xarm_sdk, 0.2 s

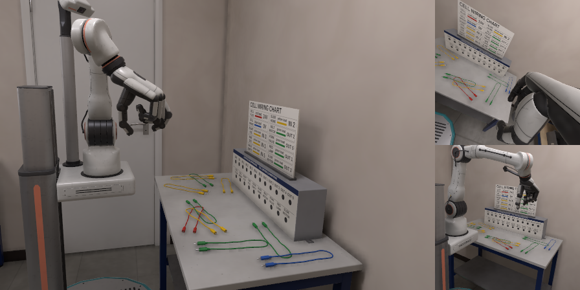R 170 -436 418, 0 12 -99, 98 -18 -2, 33, tips 22 25 170, 24 97 157, 9 62 106, -14 56 94, -30 55 85. Base. Camera 25 -1375 573, 37 91 -20, 93 -37 4
arm.set_servo_cartesian([170.1, -436.5, 417.8, -178.9, -6.9, 79.7])
arm.set_gripper_position(207)
arm.move_thumb(22.3, 24.9, 169.8)
arm.move_index(23.8, 97.2, 156.9)
arm.move_middle(9.1, 61.7, 106.0)
arm.move_ring(-14.0, 56.5, 94.1)
arm.move_little(-30.4, 55.3, 84.8)
base.move(0.0, 0.0, 0.0)

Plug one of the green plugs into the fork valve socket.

arm.set_servo_cartesian([221.5, -429.1, 406.4, -179.8, -8.9, 75.8])
arm.set_gripper_position(143)
arm.move_thumb(23.3, 32.9, 154.8)
arm.move_index(24.8, 91.2, 156.8)
arm.move_middle(9.1, 61.7, 105.9)
arm.move_ring(-14.2, 56.6, 93.9)
arm.move_little(-30.1, 55.6, 84.2)
base.move(0.1, -0.1, 0.0)
